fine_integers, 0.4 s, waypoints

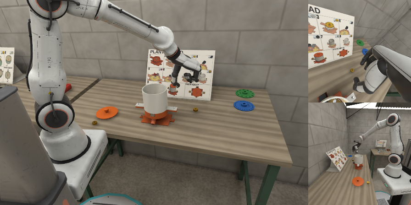R 446 -459 181, 10 6 -99, 43 -90 -1, 32, tips 22 27 166, 23 99 156, 9 62 106, -14 57 94, -30 56 85. Base. Camera -460 -455 627, 84 15 -52, 13 -99 -7
44561,-45871,18071,-30192,-6892,-1697,3229,2201,2689,16594,2346,9925,15632,888,6171,10558,-1390,5733,9357,-3041,5570,8487,0,0,0

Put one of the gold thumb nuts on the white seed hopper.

46208,-50778,7762,-28447,-11565,-2341,2383,2334,3553,15497,2376,9673,15625,890,6170,10548,-1394,5739,9374,-2958,5592,8406,-17,-4,-2
